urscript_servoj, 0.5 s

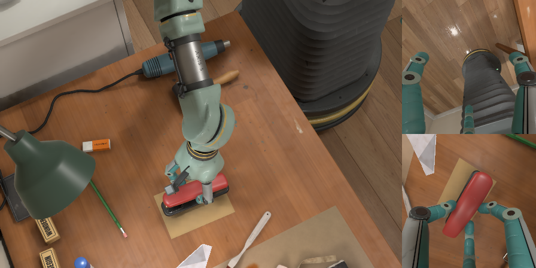R joints -63 122 26 65 -87 68 -19, 496 -631 70, 4 -18 -98, -100 5 -5, 39, tips 0 -33 147, 21 13 145, -21 13 145. L joints 113 4 -93 87 -103 110 -43, 449 -60 269, 0 0 -100, 0 -100 0, 142, tips 0 82 147, 71 -41 147, -71 -41 147. Torso joints 280. Camera 892 -768 1215, -39 16 -91, 44 89 -3
servoj([-1.1044, 2.1363, 0.4502, 1.1304, -1.5126, 1.1818, -0.3309]) # right
rq_move(185) # right
set_thumb([0.000, -0.033, 0.147]) # right
set_index([0.021, 0.013, 0.145]) # right
set_middle([-0.021, 0.013, 0.145]) # right
servoj([1.9694, 0.0770, -1.6202, 1.5220, -1.7931, 1.9137, -0.7529]) # left
rq_move(0) # left
set_thumb([0.000, 0.082, 0.147]) # left
set_index([0.071, -0.041, 0.147]) # left
set_middle([-0.071, -0.041, 0.147]) # left
set_torso([0.280])

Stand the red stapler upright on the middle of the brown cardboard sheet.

servoj([-1.1436, 2.1397, 0.4574, 1.1234, -1.4972, 1.1439, -0.3139]) # right
rq_move(212) # right
set_thumb([0.000, -0.016, 0.141]) # right
set_index([0.020, 0.002, 0.142]) # right
set_middle([-0.020, 0.002, 0.142]) # right
